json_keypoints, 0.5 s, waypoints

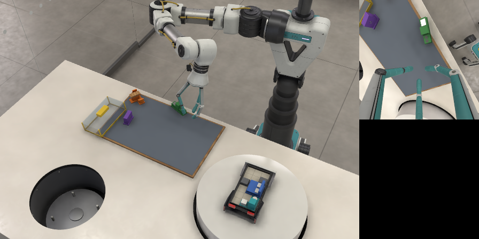R 423 -330 101, 29 -9 -95, -31 93 -19, 38, tips 0 -26 199, 22 13 200, -22 13 200. Base. Camera 1506 116 1374, -61 -28 -75, -39 92 -3
{"arm": {"points": [388.0, -319.1, 215.5, 431.9, -357.3, 106.6, 413.9, -303.4, 95.8], "thumb": [0.0, -25.7, 199.1], "index": [21.7, 12.7, 199.6], "middle": [-21.7, 12.6, 199.6]}, "base": [0.0, 0.0, 0.000]}

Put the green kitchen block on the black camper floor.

{"arm": {"points": [313.0, -402.5, 194.1, 344.3, -445.8, 82.9, 341.0, -388.6, 74.7], "index": [21.9, 12.7, 199.5], "middle": [-21.8, 12.5, 199.6]}, "base": [0.0, 0.1, 0.000]}
